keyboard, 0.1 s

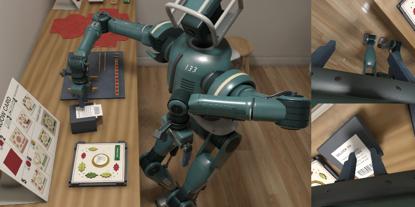R -282 977 1136, 1 100 1, 20 -1 98, 30. L 95 825 731, 0 100 0, -54 0 84, 110. Base. Camera 1084, 3 65 76, 100 -4 0

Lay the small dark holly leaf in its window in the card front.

R> a10 w32 e5
